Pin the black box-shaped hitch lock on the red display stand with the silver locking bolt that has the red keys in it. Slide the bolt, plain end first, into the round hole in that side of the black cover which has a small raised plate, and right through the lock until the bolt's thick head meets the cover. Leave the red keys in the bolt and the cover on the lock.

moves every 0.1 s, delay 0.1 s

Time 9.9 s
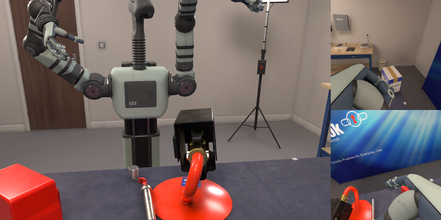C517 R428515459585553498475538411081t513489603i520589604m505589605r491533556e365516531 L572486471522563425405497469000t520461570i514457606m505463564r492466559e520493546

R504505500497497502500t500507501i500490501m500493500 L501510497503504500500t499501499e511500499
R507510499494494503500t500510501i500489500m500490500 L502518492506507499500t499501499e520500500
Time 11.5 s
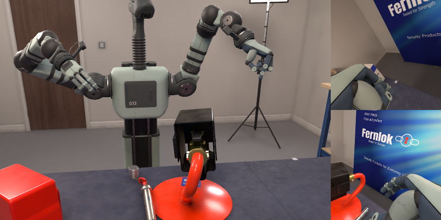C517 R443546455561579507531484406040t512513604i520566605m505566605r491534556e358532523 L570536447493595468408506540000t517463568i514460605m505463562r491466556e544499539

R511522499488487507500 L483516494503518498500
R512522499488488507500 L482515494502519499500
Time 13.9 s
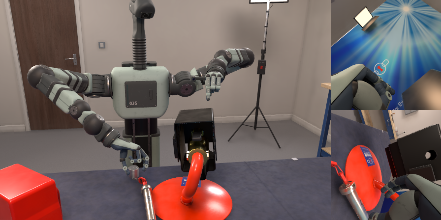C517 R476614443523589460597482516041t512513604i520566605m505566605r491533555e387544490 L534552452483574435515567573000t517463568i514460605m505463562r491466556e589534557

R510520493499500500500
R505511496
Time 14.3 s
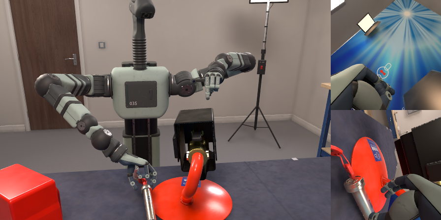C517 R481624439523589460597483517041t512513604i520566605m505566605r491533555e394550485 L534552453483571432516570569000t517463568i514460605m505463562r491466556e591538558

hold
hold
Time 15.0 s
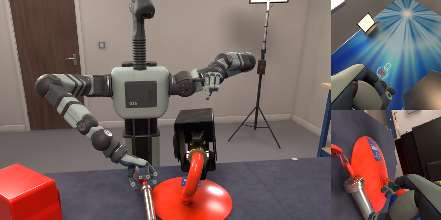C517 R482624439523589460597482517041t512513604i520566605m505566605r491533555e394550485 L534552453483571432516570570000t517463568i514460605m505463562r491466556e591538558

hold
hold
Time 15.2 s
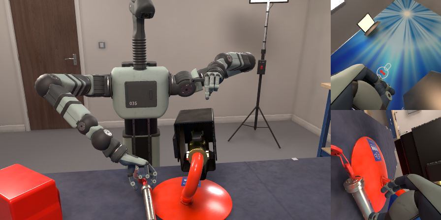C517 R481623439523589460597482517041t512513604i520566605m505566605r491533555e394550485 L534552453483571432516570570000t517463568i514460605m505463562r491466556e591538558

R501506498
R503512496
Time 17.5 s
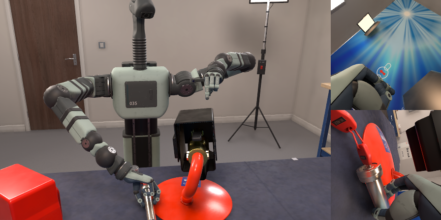C517 R485636434524588459597481516025t513521605i520557606m505559606r491533555e401559482 L534552453483571432516570570000t517463568i514460605m505463562r491466556e591538558

Rt502518495i499491497m500490497r500500497
hold
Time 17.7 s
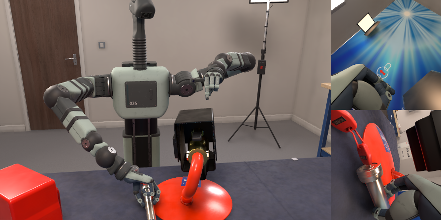C517 R485636434524588459597482516022t513523604i520557605m506558605r491534554e401559482 L534552453483571432516570570000t517463568i514460605m505463562r491466556e591538558

Rt501517495i499491498r500500498
Rm499491497r500500498
Rr500500498
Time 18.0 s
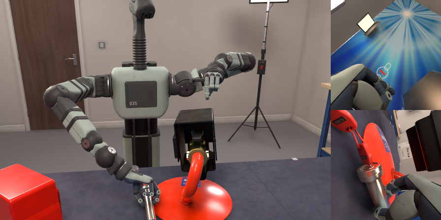C517 R485636434524588459597482516021t513523604i519557605m506558605r491534552e401559482 L534552453483571432516570570000t517463568i514460605m505463562r491466556e591538558

Rr500500498
hold
Rr500501498
R498497501e499501500
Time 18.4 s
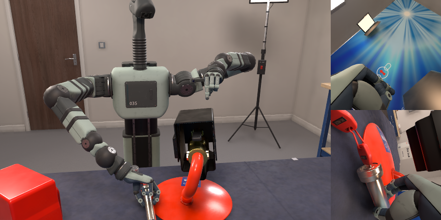C517 R485636434524588459597482516021t513523604i519557605m505558605r491534550e401559482 L534552453483571432516570570000t517463568i514460605m505463562r491466556e591538558

R498491501499499501500e496499501
R498482501498498501500r500501498e497489502
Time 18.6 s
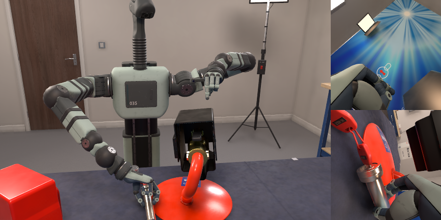C517 R485636434523589460597482516021t513523604i519557605m505558605r491535549e401560482 L534552453483571432516570570000t517463568i514460605m505463562r491466556e591538558

R499470502498496500500e499481502
R500462504496493501500e497476504 L499498503499500500500
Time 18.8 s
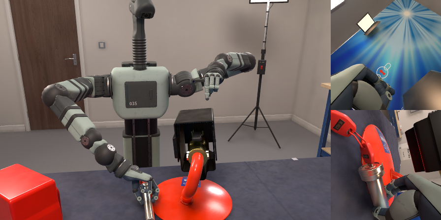C517 R485633434523588459597483518021t514523604i520556605m505557605r491535548e400558482 L533552453483572432516570570000t517463568i514460605m505463562r491466556e591538558

R498458508495490503500
R496462511493487504500
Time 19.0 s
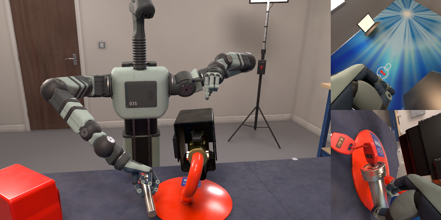C517 R485625434524587458596485525021t514523604i520556605m505557605r491535547e399553483 L534552453483571432516570569000t517463568i514460605m505463562r491466556e591538558

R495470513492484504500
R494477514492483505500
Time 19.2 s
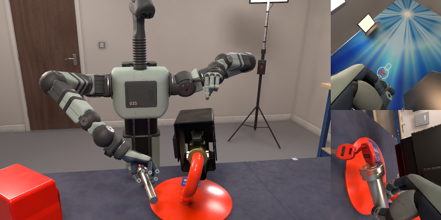C517 R484618437526586456593490535021t514523604i520556605m505557605r491535547e398547485 L534552453483571432516570569000t517463568i514460605m505463562r491466556e591538558

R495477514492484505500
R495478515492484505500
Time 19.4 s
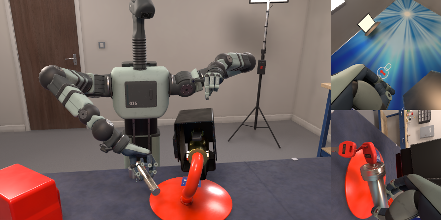C517 R483613439529584454588496547021t514523604i520557605m505556605r491535547e398542486 L534552453483571432516570569000t517463568i514460605m505463562r491466556e591538558

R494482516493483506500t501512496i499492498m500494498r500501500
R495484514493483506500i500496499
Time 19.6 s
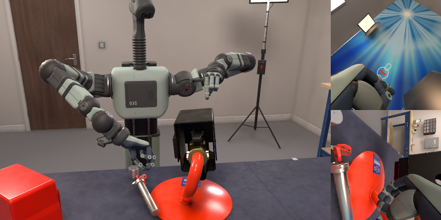C517 R482608442531582453582502557000t514538600i519548603m505549602r491536547e398537488 L534552453483571432516570569000t517463568i514460605m505463562r491466556e591538558

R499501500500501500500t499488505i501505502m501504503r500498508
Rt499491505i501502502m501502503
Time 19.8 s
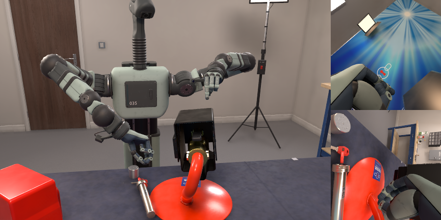C517 R482605445533581452575508565000t514539600i519548603m505547602r491536547e399533490 L534552453483571432516570569000t517463568i514460605m505463562r491466556e591538558

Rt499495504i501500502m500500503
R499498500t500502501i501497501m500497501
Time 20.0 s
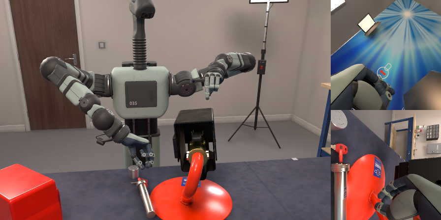C517 R482608443532582452580504560007t513531604i520551605m506550605r491534554e398535489 L534552453483571432516570569000t517463568i514460605m505463562r491466556e591538558

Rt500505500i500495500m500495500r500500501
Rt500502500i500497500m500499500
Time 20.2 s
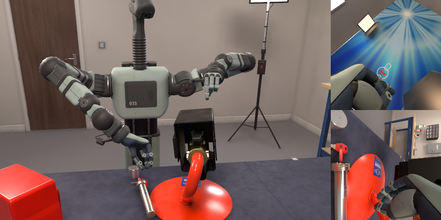C517 R482608443532582452580504559003t513532605i520548606m505548605r491534555e398535489 L533552453483571432516570569000t517463568i514460605m505463562r491466556e591538558

R499502502501501499500t500494500i500504500m500504500
R498506502503503498500t500489500i500509500m500509500
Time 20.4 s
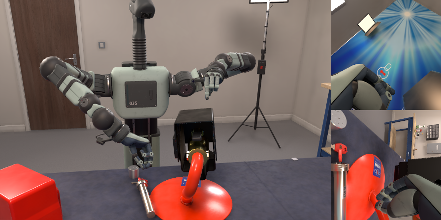C517 R482608443532582452580503559000t513534605i520546606m505547605r491534555e398535489 L534552453483571432516570569000t517463568i514460605m505463562r491466556e591538558

R497511502504507497500t500487500i500511500m500511500
R496515503506509497500t500488500i500512500m500511500
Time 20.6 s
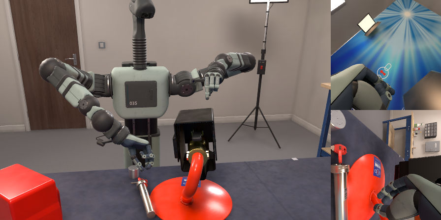C517 R482609443531583454582501557013t513527605i520552606m505553605r491534555e398536489 L534552453483571432516570569000t517463568i514460605m505463562r491466556e591538558

R496518505507510496500t500488500i500511500m500511500
R496519505507511496500t500491500i500508500m500508500
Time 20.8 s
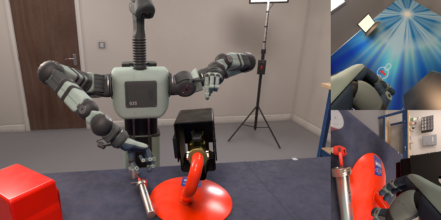C517 R481613444530584455586496551027t513520605i520560606m505560605r491534555e396538488 L534552453483571432516570569000t517463568i514460605m505463562r491466556e591538558

R495519505507512496500
R496518505507512496500
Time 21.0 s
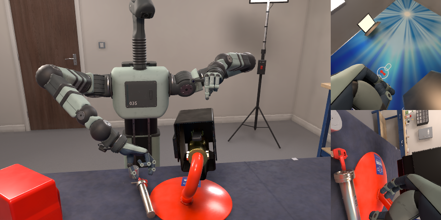C517 R481617445529586457590491543038t513514605i520565606m505565605r491534555e394542487 L534552453483571432516570569000t517463568i514460605m505463562r491466556e591538558

R497520503507511496500
R498523501506509496500
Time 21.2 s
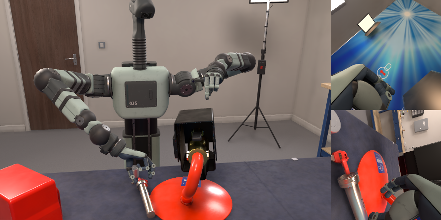C517 R480621446528587460593486534040t513513605i520565606m505566605r491534555e393545487 L534552453483571432516570569000t517463568i514460605m505463562r491466556e591538558

R500524497504506498500
R503522494502503499500e506521494
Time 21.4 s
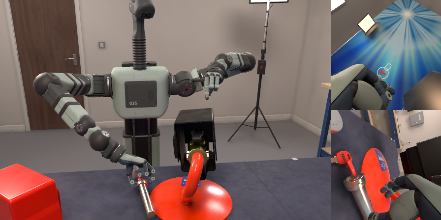C517 R480627445528588462595482528040t513513605i520565606m505566605r491534555e392549486 L534552453483571432516570569000t517463568i514460605m505463562r491466556e591538558

R505518494
R504514496
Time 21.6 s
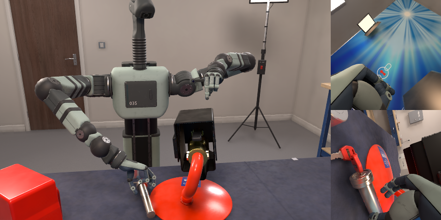C517 R481631444527589462595482526040t513513605i520565606m505566605r491534555e393553485 L534552453483571432516570569000t517463568i514460605m505463562r491466556e591538558

R503510497
R501508498
